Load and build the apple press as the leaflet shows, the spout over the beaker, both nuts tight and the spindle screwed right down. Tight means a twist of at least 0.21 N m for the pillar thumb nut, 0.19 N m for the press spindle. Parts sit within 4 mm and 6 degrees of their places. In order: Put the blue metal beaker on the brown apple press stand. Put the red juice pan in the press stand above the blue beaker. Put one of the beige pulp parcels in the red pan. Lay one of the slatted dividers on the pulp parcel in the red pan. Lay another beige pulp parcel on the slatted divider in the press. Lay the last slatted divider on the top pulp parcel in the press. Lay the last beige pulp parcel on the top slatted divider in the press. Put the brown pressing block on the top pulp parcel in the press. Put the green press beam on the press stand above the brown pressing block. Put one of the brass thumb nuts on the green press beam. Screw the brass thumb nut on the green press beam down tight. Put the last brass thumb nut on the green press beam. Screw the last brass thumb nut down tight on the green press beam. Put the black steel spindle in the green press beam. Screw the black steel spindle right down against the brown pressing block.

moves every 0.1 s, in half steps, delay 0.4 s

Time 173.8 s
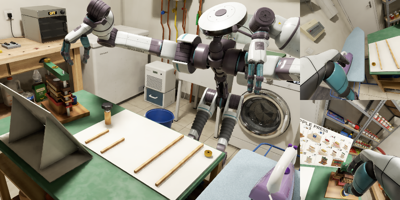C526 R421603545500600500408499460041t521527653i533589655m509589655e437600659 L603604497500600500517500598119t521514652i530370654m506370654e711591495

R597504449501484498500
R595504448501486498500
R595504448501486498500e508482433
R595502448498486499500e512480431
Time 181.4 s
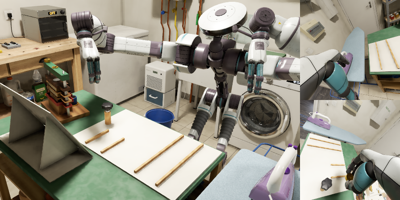C526 R439612520500600499530499405021t521537653i534579654m509578654e435607645 L603604497500600500517500598119t521514652i530370654m506370654e711591495

R426480528502490501500
R437492525
R457506517
R477514509
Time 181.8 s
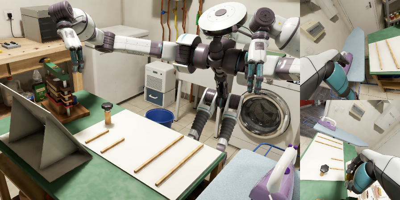C526 R419604529500600499544499410021t521537653i534579654m509578654e435604643 L603604497500600500517500598119t521514652i530370654m506370654e711591495

R492512502
hold
hold
hold
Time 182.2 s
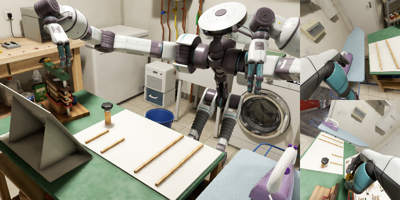C526 R405602535501600499548499412021t521537653i534579654m509578654e435603640 L603604497500600500517500598119t521514652i530370654m506370654e711591495

hold
R499506502
R499510502e501498510
R500512500
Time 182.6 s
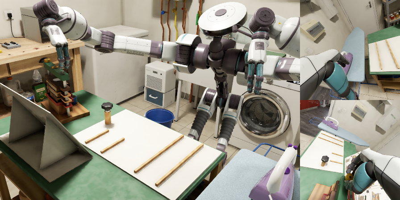C526 R404604535500600500548500412021t521537653i534579654m509578654e435604640 L603604497500600500517500598119t521514652i530370654m506370654e711591495

R500512500
R500512500
R499512502
R499510502
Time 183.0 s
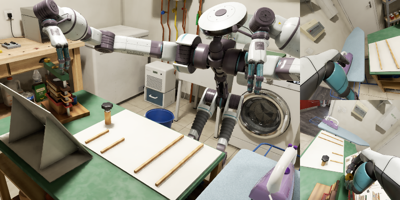C526 R404605535500600500548500412021t521537653i534579654m509578654e435604641 L603604497500600500517500598119t521514652i530370654m506370654e711591495

R499508502
R500508500
R500508500
hold
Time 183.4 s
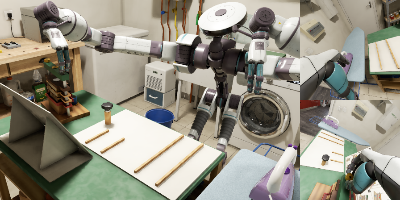C526 R404607535500600500548500412021t521537653i534579654m509578654e435605642 L603604497500600500517500598119t521514652i530370654m506370654e711591495

R500500500
hold
hold
hold
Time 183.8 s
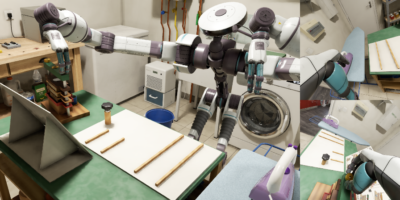C526 R404609535500600500548500412021t521537653i534578654m509578654e435605643 L603604497500600500517500598119t521514652i530370654m506370654e711591495

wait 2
R499500502500540500500t503515496
R501500503502582501500t503514496i499492498m500493497
R502498504500594500500t502514496m500494498
R501500503497594501500t502513497e503498560
R502500501499594502500t502512497i498492498
R503498502499592502500
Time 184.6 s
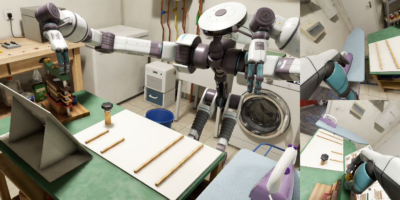C526 R404609535500600501529501404021t522537653i534579654m509578654e435606650 L603605496500600500517500598119t521514652i530370654m506370654e711591495

R502500501499592502500e502488501
R502498501501598503500
R502498501502604501500e501472452
R500498500502608501500
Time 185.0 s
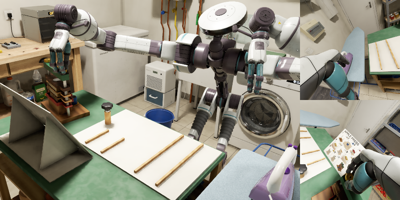C526 R404609535501600501468501405021t522537653i534579655m509579654e436606657 L603604497500600500517500598119t521514652i530370654m506370654e712591495

R502498501503608502500t501510497i499493498m500495498
R502498501503572502500t500504499i500497499m500498499
R502498501503522502500t499500500i500501500m500501500
R501498503503466502500e499500526
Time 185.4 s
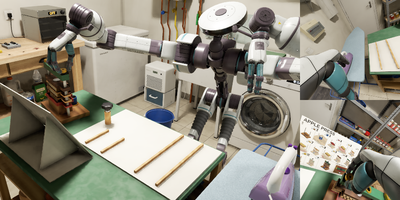C526 R404609535501600499408501460021t522537653i534579655m509578654e436601649 L603605497500600500517500598119t521514652i530370654m506370654e711592495

R499498504502420501500t501500500m500501500
R499498504500398500500t500499500i500501500m500501500
R498502503498394499500t500498500i500502500m500502500e500524568
R497502501498398499500t500495500i499505500m500507500
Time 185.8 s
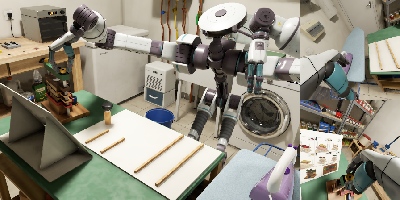C526 R404609535500600499400500500023t521536653i534580655m509579654e436599642 L603605496500600500517500598119t521514652i530370654m506370654e711592495

R499498502497402498500i499505499m500506500
R497498501498404496500m500503500
R497500501499406497500i501500500e498506484
R498502499499404497500t500503500i501498500m500498500
